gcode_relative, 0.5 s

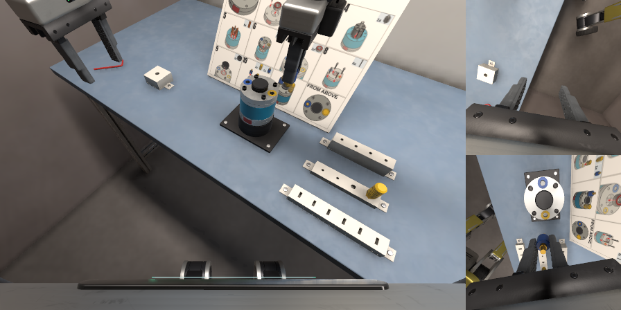R 442 -108 204, 0 0 -100, 88 -47 0, 22. L 450 239 212, 0 0 -100, -90 44 0, 59. Base. Head 0 57. Camera 110 0 439, 54 0 -84, 0 -100 0

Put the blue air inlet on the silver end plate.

T1 G91 G1 X54.0 Y62.6 Z-2.7 A-0.1 B-0.1 C2.0 S14.2
